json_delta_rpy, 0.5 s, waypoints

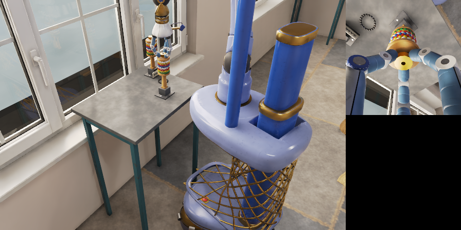R 389 124 1024, 0 0 -100, -51 86 0, 22, tips 0 -18 146, 16 9 146, -17 11 146. Base. Camera -609 892 1609, 62 -51 -60, -64 -76 -2

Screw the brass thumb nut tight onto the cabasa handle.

{"arm": {"position": {"x": 0.5, "y": 0.0, "z": -0.2}, "rotation": {"roll": 0.0, "pitch": 0.0, "yaw": -3.9}, "grip": 0.05, "thumb": {"thumb_x": 0.0, "thumb_y": 13.1, "thumb_z": -6.1}, "index": {"index_x": -17.2, "index_y": -8.0, "index_z": -9.2}, "middle": {"middle_x": 15.0, "middle_y": -12.1, "middle_z": -9.0}}, "base": {"forward": 0.0, "left": 0.1, "turn_left": 0.0}}
